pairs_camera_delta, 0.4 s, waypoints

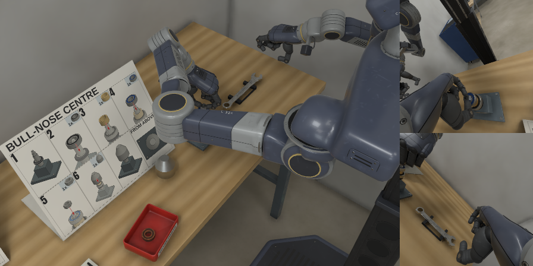R 225 -246 1461, -21 50 84, -86 -51 9, 28, tips 16 17 107, 16 77 107, 6 43 74, -10 40 66, -21 39 60. L 12 -76 1355, 0 66 75, -98 -15 14, 5, tips 18 -33 107, 18 -60 109, 7 -45 62, -10 -43 56, -22 -42 51. Base. Camera 1077, 0 -67 -75

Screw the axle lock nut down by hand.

R: position x=+0 y=+0 z=+0 grip=-1 thumb thumb_x=+0 thumb_y=+0 thumb_z=+0 index index_x=+0 index_y=+0 index_z=+0 middle middle_x=+0 middle_y=+0 middle_z=+0 ring ring_x=+0 ring_y=+0 ring_z=+0 little little_x=+0 little_y=+0 little_z=+0 | L: position x=+0 y=+0 z=+0 rotation rx=-0.2 ry=-1.7 rz=-1.6 grip=-5 thumb thumb_x=+2 thumb_y=-20 thumb_z=-12 index index_x=+4 index_y=+21 index_z=-15 middle middle_x=+0 middle_y=+1 middle_z=+1 ring ring_x=+0 ring_y=+1 ring_z=+0 little little_x=+0 little_y=+0 little_z=+0 | base forward=+0 left=+0 turn_left=+0.0
